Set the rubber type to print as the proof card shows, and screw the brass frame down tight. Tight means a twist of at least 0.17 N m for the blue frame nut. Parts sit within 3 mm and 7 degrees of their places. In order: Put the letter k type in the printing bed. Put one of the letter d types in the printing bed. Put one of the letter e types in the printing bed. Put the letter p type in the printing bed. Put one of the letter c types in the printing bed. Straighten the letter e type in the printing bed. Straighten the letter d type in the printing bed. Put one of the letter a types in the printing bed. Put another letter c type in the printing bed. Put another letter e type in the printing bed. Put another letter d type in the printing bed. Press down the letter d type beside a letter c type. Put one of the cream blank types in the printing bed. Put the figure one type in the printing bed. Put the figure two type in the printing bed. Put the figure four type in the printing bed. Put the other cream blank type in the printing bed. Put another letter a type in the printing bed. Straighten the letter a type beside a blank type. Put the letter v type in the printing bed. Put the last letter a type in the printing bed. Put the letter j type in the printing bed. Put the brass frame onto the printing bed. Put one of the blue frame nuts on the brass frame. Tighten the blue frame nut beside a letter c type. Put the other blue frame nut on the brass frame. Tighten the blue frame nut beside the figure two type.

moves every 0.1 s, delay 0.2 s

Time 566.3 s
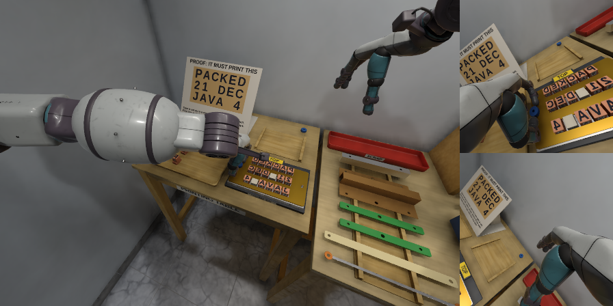C546 R585561365500600500495500600119t521486652i530630654m506630654e657564269 L507617348500600500475500403013t520466633i532420635m508445590e385544312 E497546

Lt500494499i500508499
Lt499494499i501507499
hold
Lt497496499i502505498
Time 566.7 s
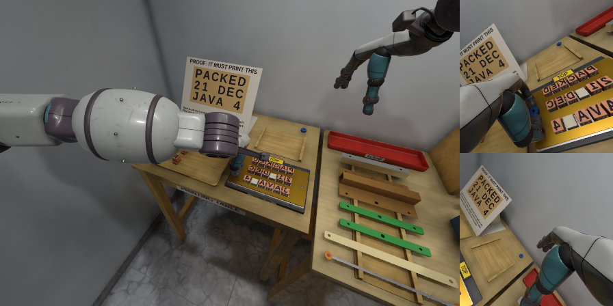C546 R585561365500600500495500600119t521486652i530630654m506630654e657564269 L507617348500600500475500403010t526464633i526423635m508445590e385544312 E497546

Lt496495499i503506498
Lt495495499i505506498
Lt495494499i505507498
Lt495493499i505507498
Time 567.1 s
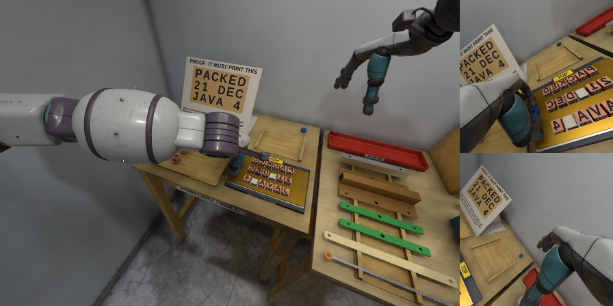C546 R585561365500600500495500600119t521486652i530630654m506630654e657564269 L507617348500600500475500403008t523463634i529424636m508445590e385544312 E497546

Lt495493499i503507498
Lt497493498i502507498
Lt497498500i502501500
Lt496501500i503498500
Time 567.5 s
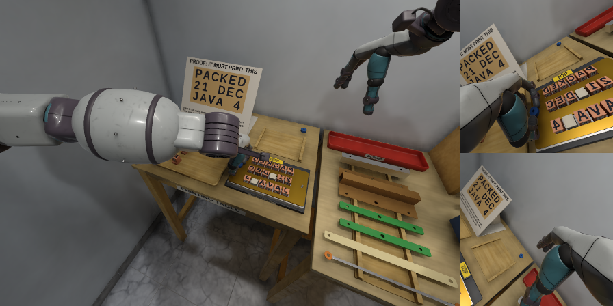C546 R585561365500600500495500600119t521486652i530630654m506630654e657564269 L507617348500600500474500403004t515461634i537428636m508445590e385544312 E497546

Lt496503500i503496500
Lt500503499i501496499
Lt507504500i495495500
Lt512504500i489495500
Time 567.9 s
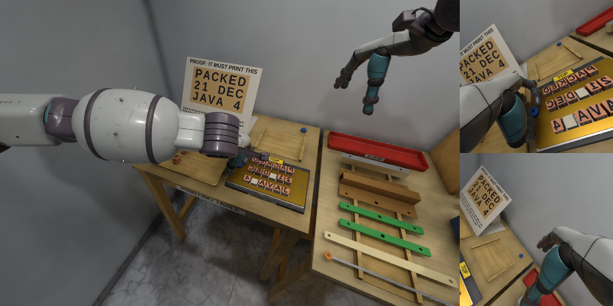C546 R585561365500600500495500600119t521486652i530630654m506630654e657564269 L507617348500600500475500403007t510462634i540425636m508445590e385544312 E497546

Lt513503500i487496500
Lt509501500i492499500
Lt505498499i497503499
Lt501495499i500507499
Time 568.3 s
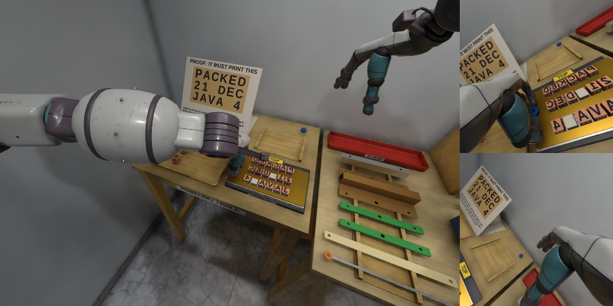C546 R585561365500600500495500600119t521486652i530630654m506630654e657564269 L507617348500600500475500403014t524466633i528420635m508445590e385544312 E497546

Lt500494499i501508499
Lt499495499i501506499
Lt498496499
Lt496495499i502505498
Lt495495499i504505498
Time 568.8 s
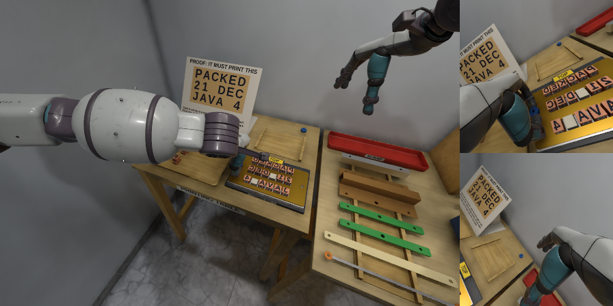C546 R585561365500600500495500600119t521486652i530630654m506630654e657564269 L507617348500600500475500403009t526464633i527424636m508445590e385544312 E497546

Lt494494499i505506498
Lt494493498i505507498
Lt495493498i504507498
Lt497492498i503507498
